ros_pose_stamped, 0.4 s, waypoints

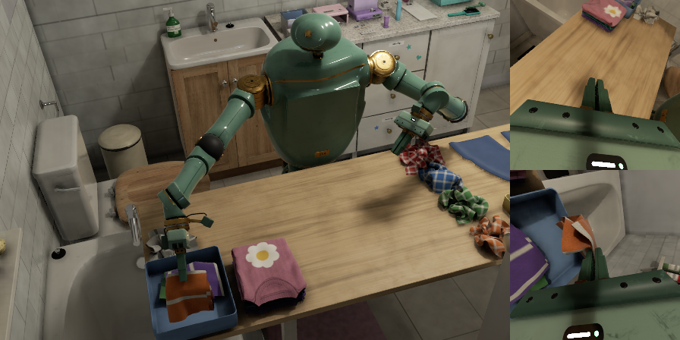R 738 -607 184, 74 -10 -66, 66 -8 75, 3. L 476 129 227, 29 -71 -65, -93 -38 0, 3. Base. Camera 1690 -587 1243, -77 16 -62, 26 96 -7
right_pose: {position: {x: 0.7376, y: -0.6067, z: 0.1844}, orientation: {x: 0.683, y: 0.604, z: 0.270, w: 0.311}}
right_gripper: {position: 0.0034}
left_pose: {position: {x: 0.4756, y: 0.1292, z: 0.2269}, orientation: {x: 0.754, y: -0.505, z: 0.348, w: 0.235}}
left_gripper: {position: 0.0029}
base: {forward: 0.0000, left: 0.0000, turn_left: 0.000}

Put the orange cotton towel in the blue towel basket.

right_pose: {position: {x: 0.6756, y: -0.6075, z: 0.0986}, orientation: {x: 0.713, y: 0.632, z: 0.201, w: 0.227}}
right_gripper: {position: 0.0041}
left_pose: {position: {x: 0.4755, y: 0.1293, z: 0.2269}, orientation: {x: 0.754, y: -0.505, z: 0.348, w: 0.235}}
left_gripper: {position: 0.0065}
base: {forward: 0.0001, left: 0.0000, turn_left: 0.000}
